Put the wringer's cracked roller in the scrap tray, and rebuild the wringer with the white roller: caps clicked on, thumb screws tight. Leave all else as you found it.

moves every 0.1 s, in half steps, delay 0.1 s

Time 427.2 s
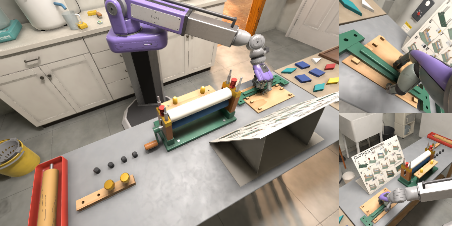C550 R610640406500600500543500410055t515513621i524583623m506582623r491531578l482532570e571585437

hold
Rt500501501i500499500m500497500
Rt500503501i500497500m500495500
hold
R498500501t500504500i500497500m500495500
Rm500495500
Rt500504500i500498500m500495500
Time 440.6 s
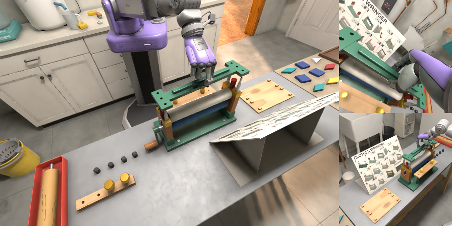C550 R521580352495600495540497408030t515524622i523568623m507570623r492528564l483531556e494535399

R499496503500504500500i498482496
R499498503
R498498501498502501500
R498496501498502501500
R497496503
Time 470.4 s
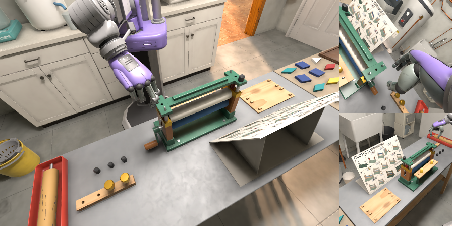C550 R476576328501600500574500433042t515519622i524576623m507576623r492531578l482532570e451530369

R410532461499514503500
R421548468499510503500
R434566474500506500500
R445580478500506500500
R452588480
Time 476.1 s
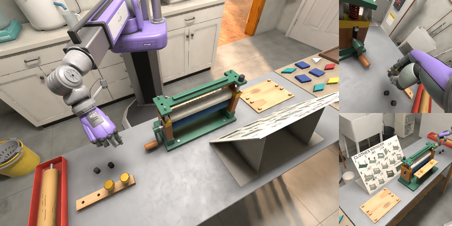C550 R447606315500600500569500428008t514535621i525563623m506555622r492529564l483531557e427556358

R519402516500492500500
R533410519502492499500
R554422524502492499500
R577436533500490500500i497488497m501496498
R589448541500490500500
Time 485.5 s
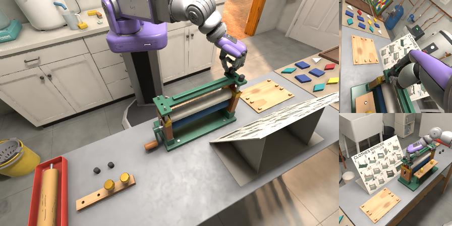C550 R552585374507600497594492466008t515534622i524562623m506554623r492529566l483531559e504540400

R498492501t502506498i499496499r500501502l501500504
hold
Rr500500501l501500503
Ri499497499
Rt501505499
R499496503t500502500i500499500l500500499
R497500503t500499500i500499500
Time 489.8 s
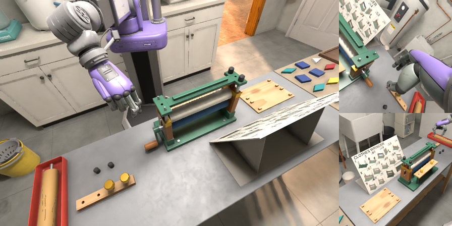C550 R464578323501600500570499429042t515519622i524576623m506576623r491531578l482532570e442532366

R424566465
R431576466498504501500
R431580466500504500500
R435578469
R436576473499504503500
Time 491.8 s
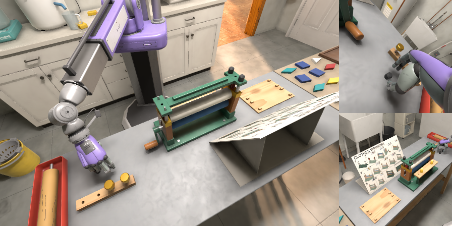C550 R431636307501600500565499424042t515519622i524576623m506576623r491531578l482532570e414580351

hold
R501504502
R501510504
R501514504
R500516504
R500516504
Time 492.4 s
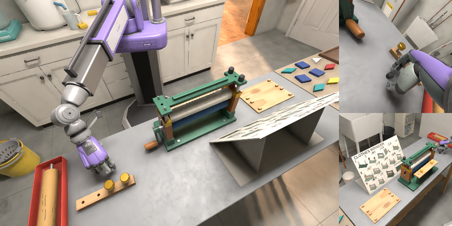C550 R432638308500600500565499424042t515519622i524576623m506576623r491531578l482532570e414582351

R500512504
R499506503
hold
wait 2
R500496500
hold
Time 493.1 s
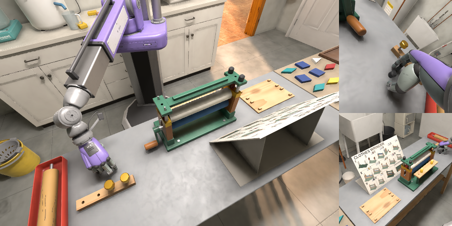C550 R431640308500600500565499424042t515519622i524576623m506576623r491531578l482532570e414585351

hold
R498498501
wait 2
R498500501t500502500i500498500m500499500
Rt500505500i500495500m500496500
hold
Rt500504500i500495500m500496500
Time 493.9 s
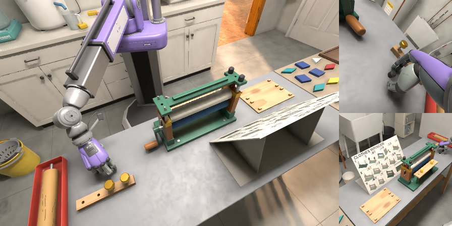C550 R431640308500600500565500424038t515521622i524574623m506575622r491531578l482532570e414585351

Rt500504500i500495500m500496500
Rt500504500i500495500m500496500
Rt500504500i500495500m500496500
Rt500504500i500495500m500496501
Rt500505500i500495500m500496501
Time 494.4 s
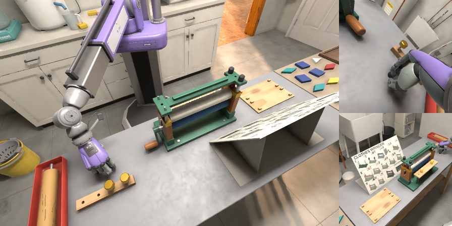C550 R431640308500600500565499424023t515528622i524565623m506568623r491531578l482532570e414585351

Rt500505500i500495499m500495500
Rt500505500i500495499m500494500
R501500502t500500499i500501500m500494500
R499502503m500495500
R499504503t500502499m500498499
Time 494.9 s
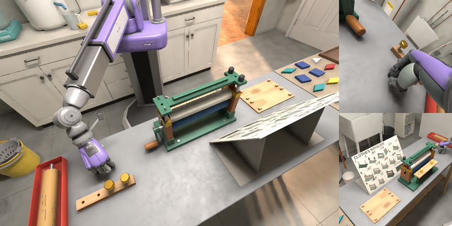C550 R431640308500600500565499424015t515531622i524562623m506560623r491531578l482532570e414585351

Rt501509498i499498500m500497498r500500498l501500500
Rt501513497i499495499m500496498r500499496l502499496
Rt501510497
Rt501509497i499494499m500496498r500499496l502499496
Rt501511496i499493498m500495497r500499496l501499496
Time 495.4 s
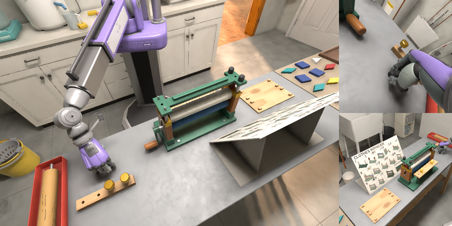C550 R431641308500600500565499424011t515534621i524563623m506558623r491531576l483531567e414585351

Rm500495498r500499496l501499496
Ri499492498r500499496l501499496
Rr500499496l501500497
Rr500499496l501500497
Rr500499496
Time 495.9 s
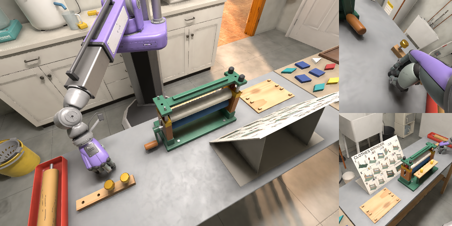C550 R431641308500600500565499424010t515534621i524563623m506557622r492529571l484530561e414585351

R499496503t501511496r500499496
R498488501t501512496m500495498r500500496l500501499
R498476501i498492498
R501458502r500500497l500501499
R502442506i498491498r500500497
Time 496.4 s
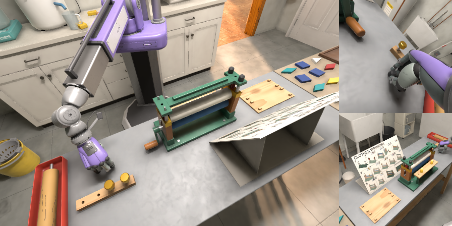C550 R431638308501600500565499424010t515534621i524562623m506557622r492528566l483531557e414583351

R507422508500496500500
R512406508500494500500
R515396507500494500500t501513495
R515394505500494500500t501515494i499490497m499494497
R515392505500492500500t502516494
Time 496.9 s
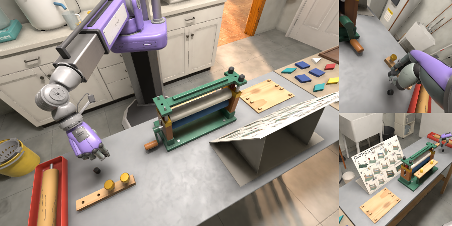C550 R434616309500600499567500426010t515534621i524562623m506557622r492528565l483531556e415566352

R517390506500492500500t502517494i498489497m500493497
R518390508500492500500m500494498
R521396509499492498500t502516494
R539406513499488498500
R560420516502484499500
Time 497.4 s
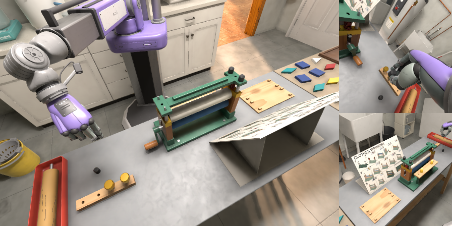C550 R439589311500600499573499431009t515535621i524563623m506556622r492528565l483531556e418543353

R578440526502482499500
R586456534502480499500
R593464537499478498500
R595468536499478498500
R597472536500480500500
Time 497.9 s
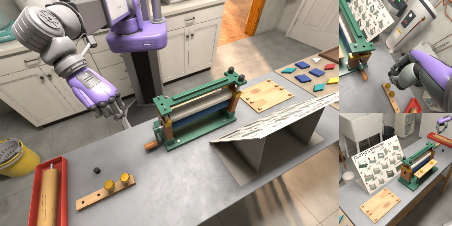C550 R463575319500600499584499446009t515535621i524563623m506556622r492528565l483531556e437529356

R596478534502480499500
R591490536501480497500
R578504536501480497500
R564512533499482498500i498487497
R552516523499484498500
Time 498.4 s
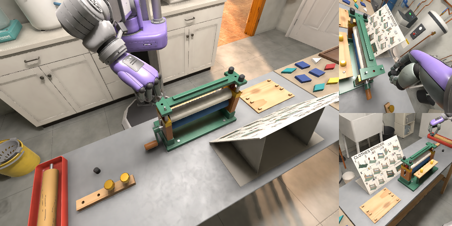C550 R485574328500600499592500462009t515535621i524563623m506556622r492528565l483531556e454528360

R534520515500490500500
R516524509
R503522507
R498518505t504516494m500496498
R497510503
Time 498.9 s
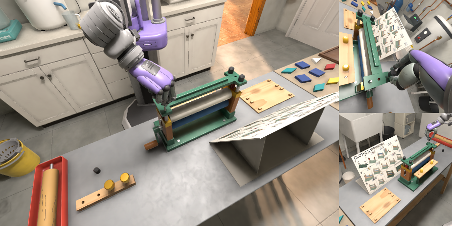C550 R490579330500600499594500466008t514535622i524561623m506556622r492528565l483531556e458532360

hold
hold
R496500501501500497500
hold
R496502501502500499500
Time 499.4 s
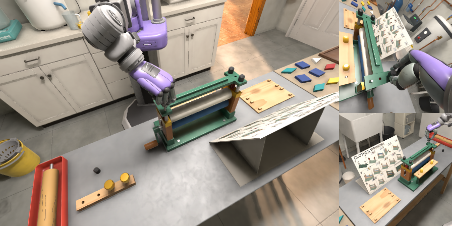C550 R490580330501600500594499466009t515535622i524561623m506556622r492528565l483531556e457534361

R498502501502500499500
R497502499504500499500
R497502499504500499500
hold
R498500501502500499500
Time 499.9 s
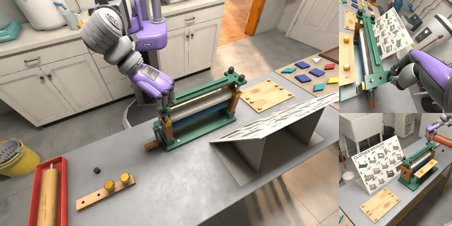C550 R490581330501600502594500466009t515535622i524561623m506556622r492528565l483531556e457535359

hold
hold
hold
R496498501
R496498500m500497499
R496500500
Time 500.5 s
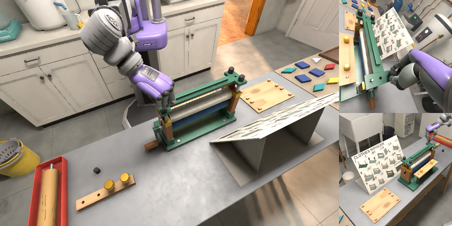C550 R490582330502600503594500466009t515535622i524561623m506556622r492528565l483531556e457535359

R498500501
R499502503
R499502503
R498504501
R498506501
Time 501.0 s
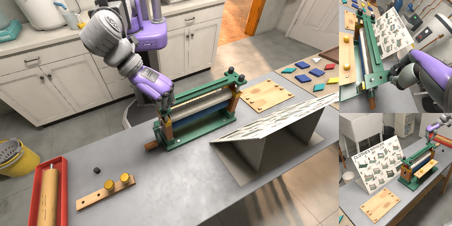C550 R490583329502600503594500466009t515535622i524561623m506556622r492528565l483531556e457536358

hold
hold
hold
R498500501t505523490i497484495m500494497r500501498
R498504501t505524490i497483495m500493497
R498506501t505526489i496482494m500492497
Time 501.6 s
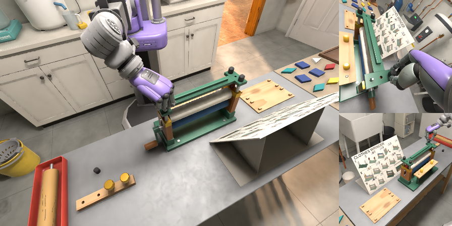C550 R490584329502600503594500466008t515535622i525561623m506555622r492529564l483531556e457537358

R496506501i496482494
R496504501
R496504501
R498504501
R498504501
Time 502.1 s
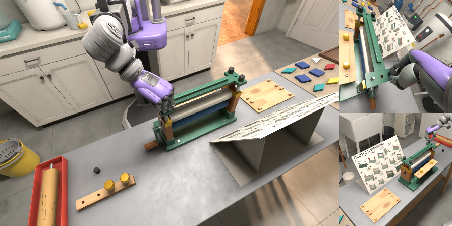C550 R489585329502600503594499466007t515536622i525562623m506555622r492529564l483531556e456538358

R498506501
R498508501
R498510501
R496510501
R496510501i496480494m499494497
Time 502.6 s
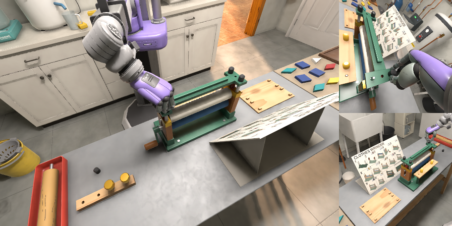C550 R489586329502600503594499466007t515536622i525562623m506554622r492529564l483531556e456539358

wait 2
R496506501t505521491i496484495m500497499
R496502501t505516494i496487496m501500500
R496500501t504512496i497490497m501502501
R496496501t504509497i498491498
R496496501t503508497i498493498
R496496501t502507498i498493499l500500501
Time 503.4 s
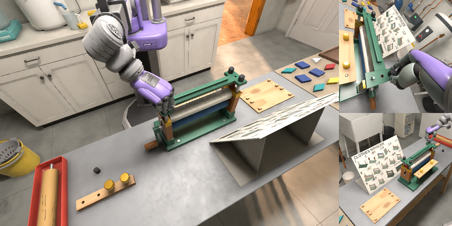C550 R489586329502600503594500466008t516535622i525562623m506555623r492529564l483531556e456539358

R496494501t501506498i498494499m500501500r500500499l500500503
Rt501505499r500500501l501500504
R496492501i499494499r499500502l501500504
Rt501504499i499495499r499501502l501500504
Rr499501502l500500504
Rr500500502
Rl501500503
R498494501r500500501
Rt501503499i499496499l500500501
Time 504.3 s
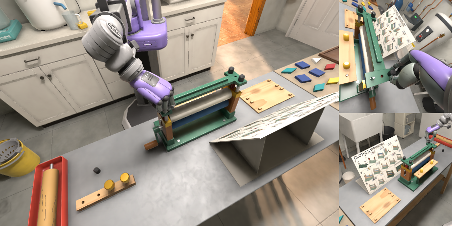C550 R489585329501600503594500466010t515535623i525564623m506557623r492530571l483530563e456538358

R496496501t500501500i500499500
R496498501t500499500i500501500r500500499l500500499
Rm500501500
Rt500499500i500501500m500502500
Rt500499500
Rt500497500i500503500m500504500
Rt500494500i499506500m500508500r500500502l500500502
Rt500491500i499508500m500511500r500501503
Rt500490499i499509499m500512500l500501502
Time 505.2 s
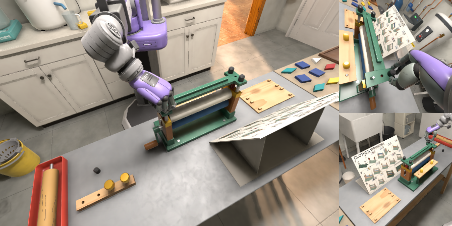C550 R489585329502600503594500466020t515531623i525569624m506562623r492530570l482530562e456538358

Rt500491499i500507499m500510500r499501505l500502507
Ri500503500r499501505
Rr500501503l500501502
R498492501i500498500r500500501l500501502
R498480501
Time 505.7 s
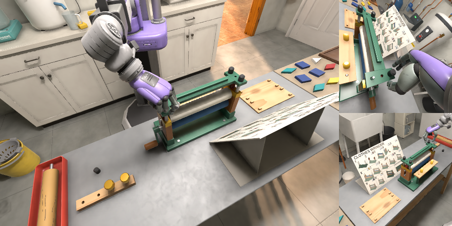C550 R489585329502600503594500466042t515519622i524578623m506576623r491531577l482532569e456538358

R496460500l500500502
R492442501
R473444495500508500500
R445466485498522501500
R420490477496532501500
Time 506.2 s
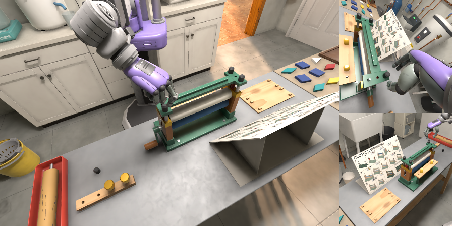C550 R487575328501600503593500464042t515519622i524576623m506576623r491531578l482532570e455530358

R409502475497536503500
R405512474497534503500
R406522472499532503500
R411536470498524501500
R418550469498516501500
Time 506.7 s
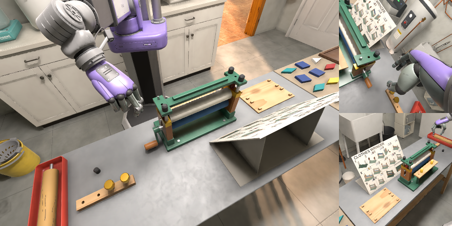C550 R465577321500600501579500439042t515519622i524576623m506576623r491531578l482532570e439531360

R420558471498510501500
R421560472499508503500
R421562472499508503500
R424562474500510500500
R425562473500510500500
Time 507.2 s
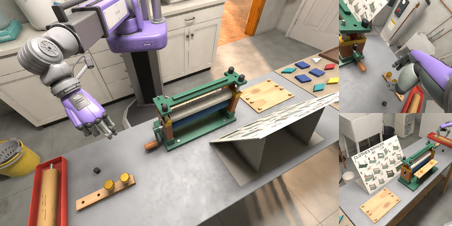C550 R445592313500600500572500431042t515519622i524576623m506576623r491531578l482532570e424543355

R426562468498508501500
R428562468499508503500
R428560470499508503500
R443556479500508500500
R461552487
